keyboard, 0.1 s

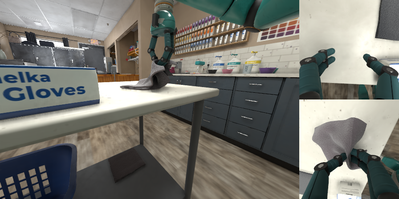R 35 -44 391, -6 100 5, 74 8 -67, 5, tips 0 -13 145, 12 8 147, -12 10 147. L -471 -67 80, -17 96 24, 82 0 57, 70, tips 0 44 146, 12 -42 147, -12 -43 147. Head -34 14. Camera 905, 0 25 97, 100 0 0

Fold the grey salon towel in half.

R> x5 L> x1
